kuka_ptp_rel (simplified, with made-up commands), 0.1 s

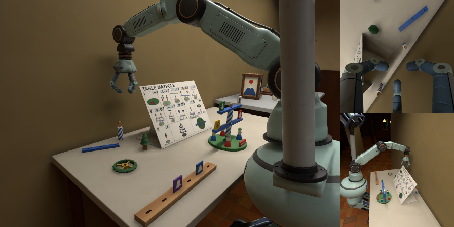R joints -8 42 56 -2 73 8, 616 84 233, 0 -1 -100, 100 1 0, 42, tips 0 -29 133, 25 14 133, -25 15 133. Torso joints 224. Base. Camera -167 641 393, 65 -71 -26, -74 -68 2

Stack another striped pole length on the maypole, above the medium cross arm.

PTP_REL {A1 -0.41, A2 2.30, A3 -0.75, A4 -0.10, A5 -1.54, A6 0.49}
GRIP(42.0)
